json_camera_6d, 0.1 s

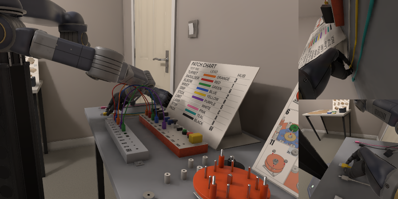R -187 57 1035, -59 81 -5, -35 -20 91, 3, tips 15 34 124, 16 60 125, 6 44 65, -10 42 59, -21 41 53. L 121 47 1154, 77 50 40, -34 -21 92, 2, tips 15 -33 124, 16 -57 125, 7 -43 71, -10 -40 63, -21 -39 57. Base. Camera 316, 0 -98 -22
{"right": {"position": [-0.187, 0.057, 1.035], "rotation": [-0.729, -0.551, -0.405, -0.352, -0.204, 0.913], "gripper": 0.003, "thumb": [0.015, 0.034, 0.124], "index": [0.016, 0.060, 0.125], "middle": [0.006, 0.044, 0.065], "ring": [-0.010, 0.042, 0.059], "little": [-0.021, 0.041, 0.053]}, "left": {"position": [0.121, 0.047, 1.154], "rotation": [-0.538, 0.843, -0.008, -0.343, -0.210, 0.915], "gripper": 0.002, "thumb": [0.015, -0.033, 0.124], "index": [0.016, -0.057, 0.125], "middle": [0.007, -0.043, 0.071], "ring": [-0.010, -0.040, 0.063], "little": [-0.021, -0.039, 0.057]}, "base": [0.000, 0.000, 0.000]}

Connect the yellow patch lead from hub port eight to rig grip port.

{"right": {"position": [-0.187, 0.057, 1.035], "rotation": [-0.729, -0.551, -0.405, -0.352, -0.205, 0.913], "gripper": 0.001, "thumb": [0.016, 0.039, 0.123], "index": [0.017, 0.055, 0.124], "middle": [0.006, 0.044, 0.065], "ring": [-0.010, 0.041, 0.059], "little": [-0.021, 0.040, 0.053]}, "left": {"position": [0.121, 0.047, 1.154], "rotation": [-0.538, 0.843, -0.009, -0.343, -0.210, 0.915], "gripper": 0.000, "thumb": [0.016, -0.046, 0.119], "index": [0.018, -0.044, 0.121], "middle": [0.007, -0.043, 0.068], "ring": [-0.010, -0.040, 0.060], "little": [-0.020, -0.039, 0.055]}, "base": [0.000, 0.000, 0.000]}
